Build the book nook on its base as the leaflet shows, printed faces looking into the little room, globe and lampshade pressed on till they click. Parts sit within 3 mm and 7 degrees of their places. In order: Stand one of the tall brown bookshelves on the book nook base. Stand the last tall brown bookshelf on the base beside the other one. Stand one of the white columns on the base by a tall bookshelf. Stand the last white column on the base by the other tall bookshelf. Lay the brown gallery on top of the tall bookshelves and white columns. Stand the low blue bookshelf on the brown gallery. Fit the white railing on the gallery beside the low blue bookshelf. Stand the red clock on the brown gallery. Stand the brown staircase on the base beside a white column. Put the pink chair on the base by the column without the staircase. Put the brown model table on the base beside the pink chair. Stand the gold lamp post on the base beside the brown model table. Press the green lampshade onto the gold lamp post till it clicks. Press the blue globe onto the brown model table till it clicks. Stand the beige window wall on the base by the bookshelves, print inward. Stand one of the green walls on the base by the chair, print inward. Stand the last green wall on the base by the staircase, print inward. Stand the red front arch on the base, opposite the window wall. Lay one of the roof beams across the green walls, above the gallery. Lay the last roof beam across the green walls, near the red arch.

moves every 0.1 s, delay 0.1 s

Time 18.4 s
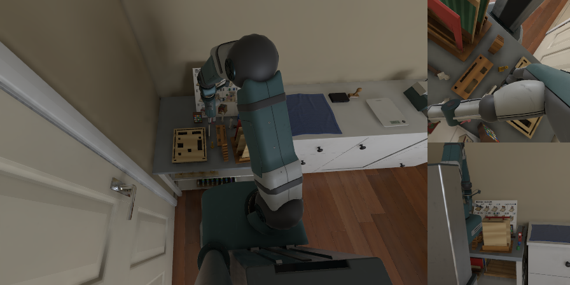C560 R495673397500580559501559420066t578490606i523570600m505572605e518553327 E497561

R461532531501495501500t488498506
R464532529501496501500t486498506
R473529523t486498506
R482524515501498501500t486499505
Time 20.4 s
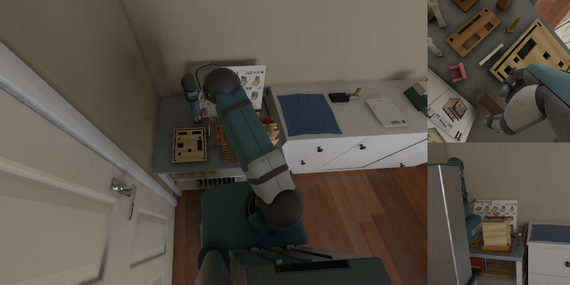C560 R475692413494580560507560421025t515531625i523570600m505572605e505580341 E497561

R499521504
R500519502
R500514500
R500510500
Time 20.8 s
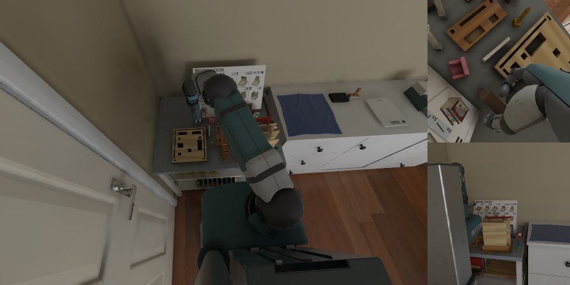C560 R475701415494580560509560421024t515532625i523570600m505572605e504587343 E497561

R500506501
R500503502
R500501502
hold
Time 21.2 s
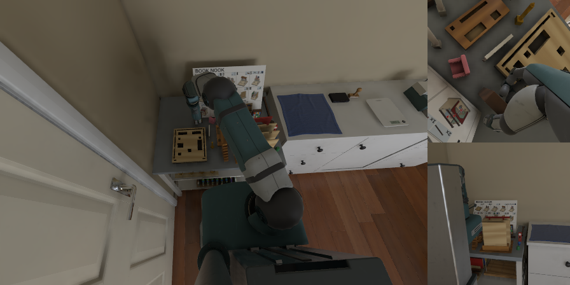C560 R474703415493580560509560421024t515532625i523570600m505572605e504590344 E497561

hold
Rt499505500
Rt501511497
Rt501512496
Rt502511496
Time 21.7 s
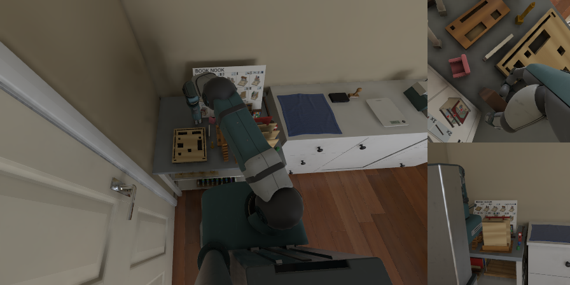C560 R474703415493580560509560421018t515538623i523570600m505572605e504590344 E497561

Rt502511495
Rt502511495
Rt502511495
Rt501511495
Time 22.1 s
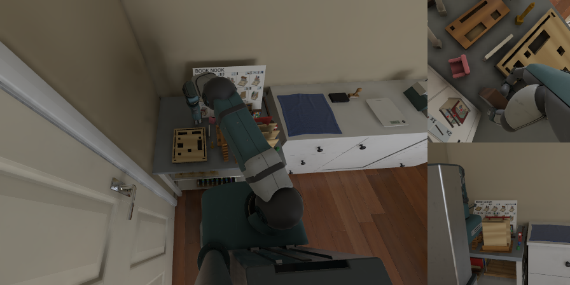C560 R474703415493580560509560421013t516544621i523571600m505573605e504590344 E497561

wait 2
R500496500t502510495
R500492500
R500489500
R500488500
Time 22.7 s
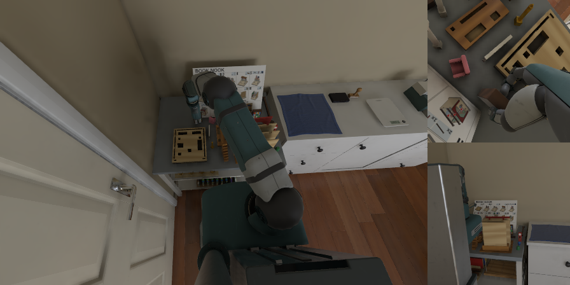C560 R474701415493580560509560421013t516544620i523572600m505574605e504589343 E497561

R500492500
hold
hold
hold
R500493495
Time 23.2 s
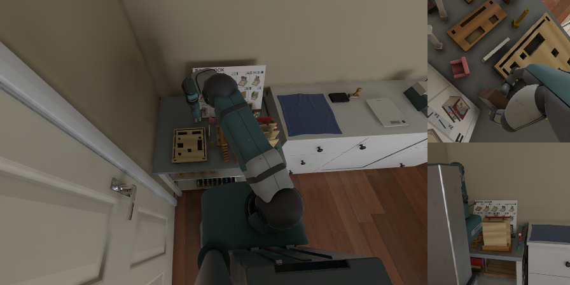C560 R474698415493580560509560421013t516544620i523572600m505574605e504587343 E497561

R500487489499500500500
R499484478498500499500
R498486470497501499500
R497488465497501498500
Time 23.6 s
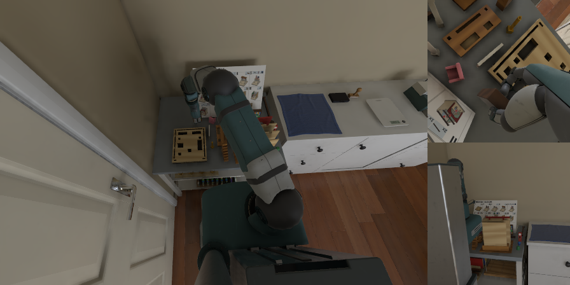C560 R474694410494581559509559420013t516544620i523572600m505574605e504580340 E497561

R497492464497501498500
R497497469498500498500
R498503477498500499500
R499508487498500499500
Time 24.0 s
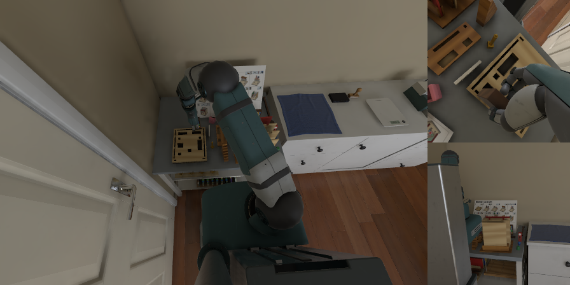C560 R473690395496583556510556418013t516544620i523572600m505574605e502571334 E497561

R500511495
R500508498
hold
hold
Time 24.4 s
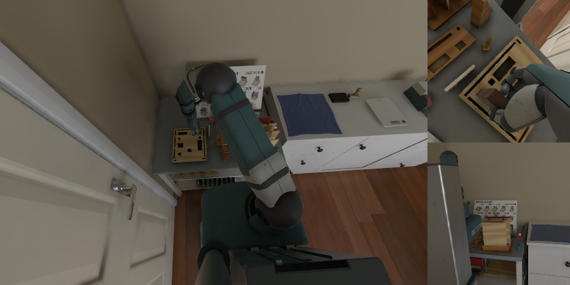C560 R473694391497583555510555417013t516544620i523572600m505574605e501572333 E497561

hold
R501502500
R501503500
R501504500
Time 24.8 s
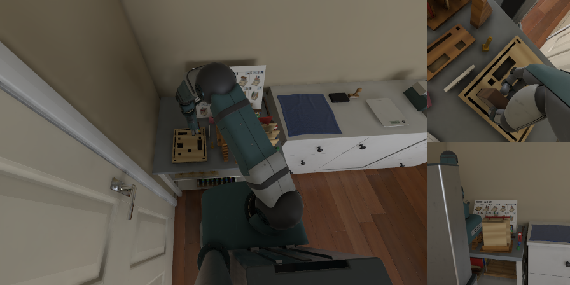C560 R473694391497583555510555417013t516544620i523572600m505574605e501572334 E497561

R500504500
R500504500
R500504500
R500504500
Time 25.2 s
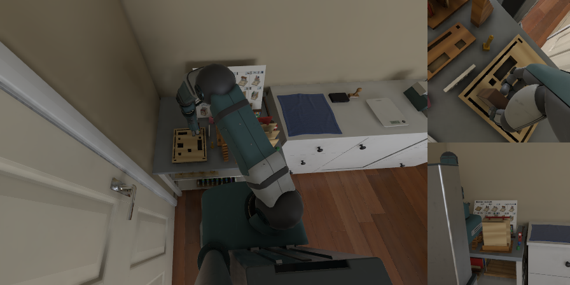C560 R473696391497583555510555417013t516544620i523572600m505574605e501573334 E497561

R500503499
R500502499
hold
hold
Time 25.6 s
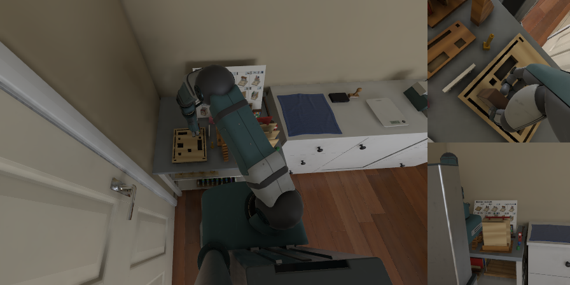C560 R473698391497583555510555417013t516544620i523572600m505574605e500574335 E497561

hold
R501501501
R501503501
R501504501
R501503502500501500500
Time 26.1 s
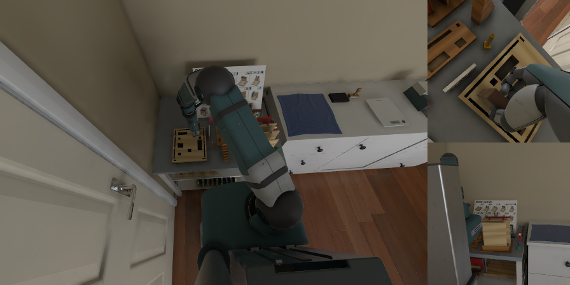C560 R473699391497584555510555417013t516544620i523572600m505574605e500575335 E497561

hold
hold
hold
Rt499488504i500499500m500499500
Rt500488504
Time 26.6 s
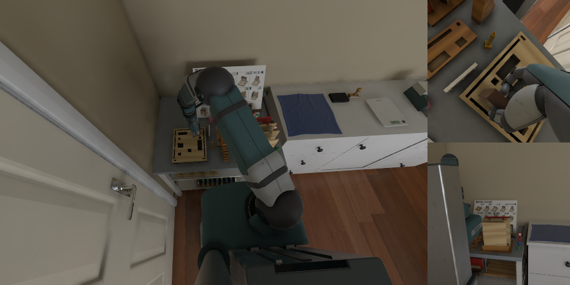C560 R473699392498584555509555417013t516544620i523572600m505574605e500575335 E497561

Rt501488504i500501500
Rt499488503i500501500m500501500
Rt498491501
Rt498497500
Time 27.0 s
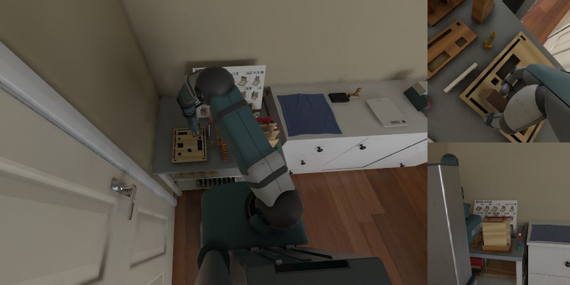C560 R473699392498583555509555417026t516531625i523572600m505573605e500575335 E497561

Rt499504499
Rt500507499
Rt500507499
hold
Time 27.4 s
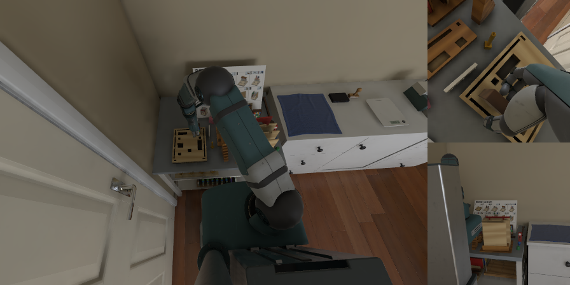C560 R473699392498583555509555417027t515530625i523572600m505574605e500575335 E497561

Rt500503500
hold
R500500499
R501500495500499500500
R501498492
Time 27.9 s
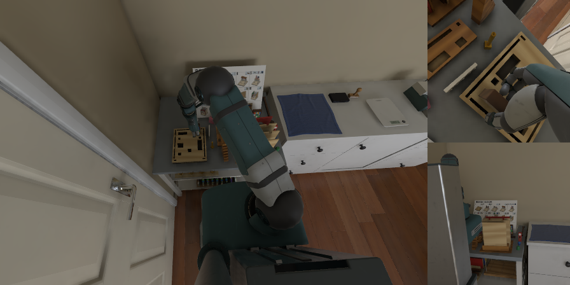C560 R473699392498584555509555417023t515535624i523572600m505574605e500575335 E497561

R500491494
R502484498500501500500
R514479504500507500500
R528478510501515500500
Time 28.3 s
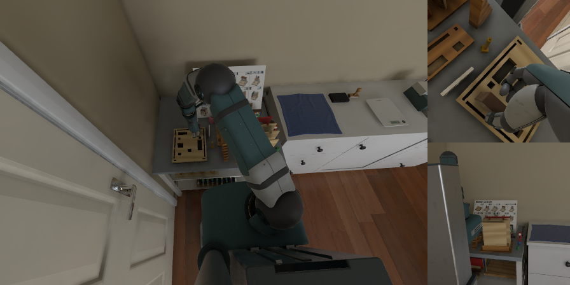C560 R474696389497583555510555417023t515535624i523572600m505574605e501571333 E497561

R542484515501523499500
R551493517500529499500
R552498517500532499500
R549499516500532499500
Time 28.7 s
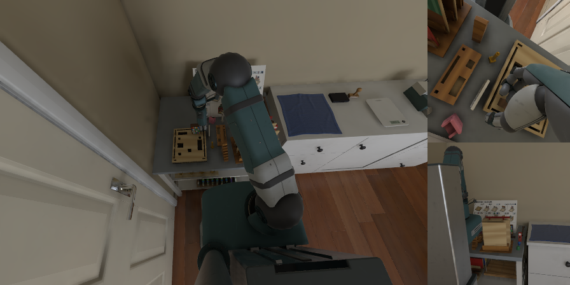C560 R491689395516583554483556419023t515535624i523572600m505574605e511566335 E497561

R543499514501531499500
R538500513501531499500
R533500511501532499500
R529500509500531499500
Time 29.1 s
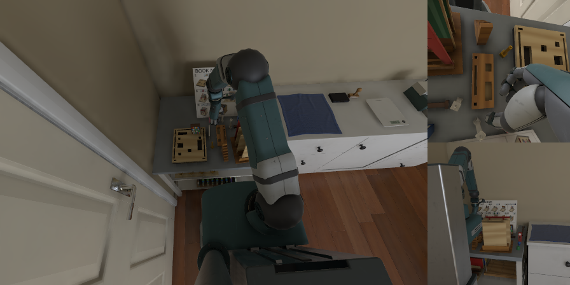C560 R512689401541582541449557436023t515535624i523572600m505574605e520568340 E497561

R524499508500531499500
R521500506501531499500
R518500505501531499500
R516499505501532499500
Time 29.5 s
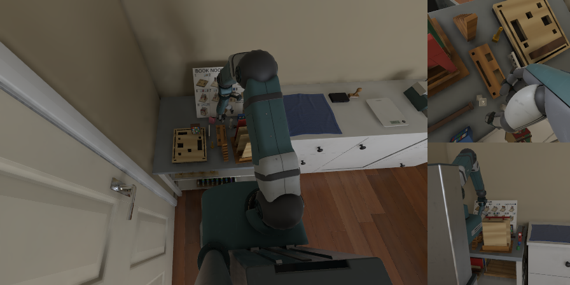C560 R524689404557580518426559467023t515535624i523572600m505574605e527570343 E497561

R513499504500531499500
R511500503500531499500
R509500503501532499500
R509500503501531499500
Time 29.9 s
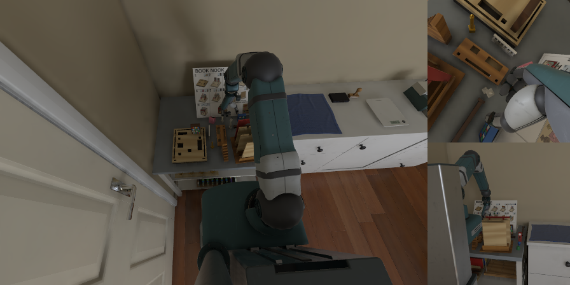C560 R530688405560579489421561505023t515535624i523572600m505574605e531573345 E497561

R509500502500531499500
R509500502501531499500
R509500503501531499500
R509499503500531499500
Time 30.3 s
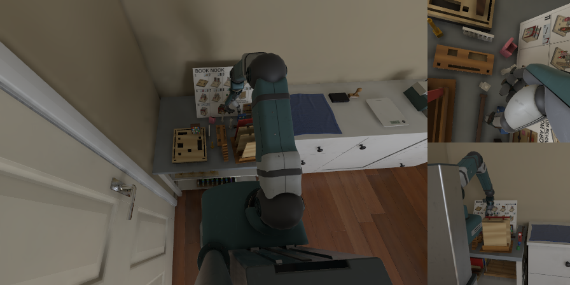C560 R534688405550578463434563542023t515535624i523572600m505574605e535574346 E497561

R509500503500531499500
R508500502501532499500
R508500502501532499500
R508499502501529499500
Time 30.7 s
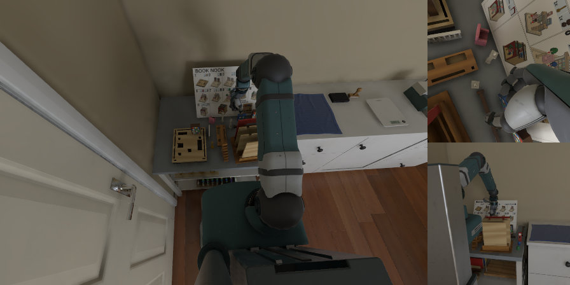C560 R537688405529577444462563568023t515535624i523572600m505574605e538575347 E497561

R505500502500517499500
R502500501500506500500
hold
hold
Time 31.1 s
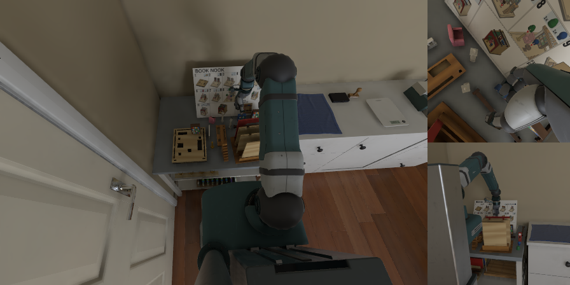C560 R538688406513577438483563576023t515535624i523572600m505574605e541575347 E497561

R503500501500513500500
R507500503500526499500
R509500503500531499500
R509500503501532499500
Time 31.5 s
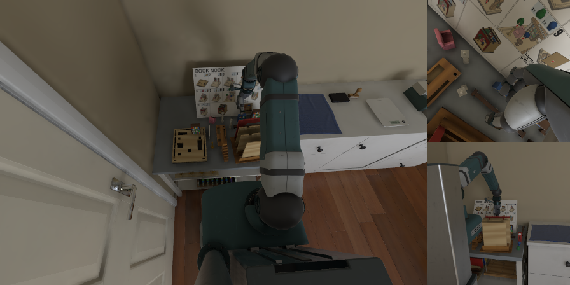C560 R539688406501577437499563577023t515535624i523572600m505574605e542575347 E497561

R509499503501532499500
R508499504500531499500
R509500504500531499500
R509500503501531499500
